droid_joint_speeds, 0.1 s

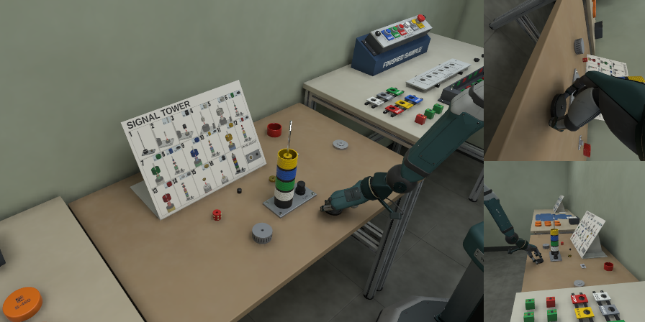R joints 50 20 139 -27 -49, 346 -371 14, -13 -55 -82, 97 -23 0, 33, tips 15 13 124, 15 78 125, 7 44 66. Torso joints 480. Base. Camera 954 272 827, -34 -72 -61, -91 42 1

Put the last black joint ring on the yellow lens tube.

[0.00, -0.16, 0.01, 0.14, 0.00, 0.81, 0.000, 0.000, 0.000, 0.000, 0.000, 0.000, 0.000, 0.000, -0.014, 0.000, 0.000, 0.000, 0.00]
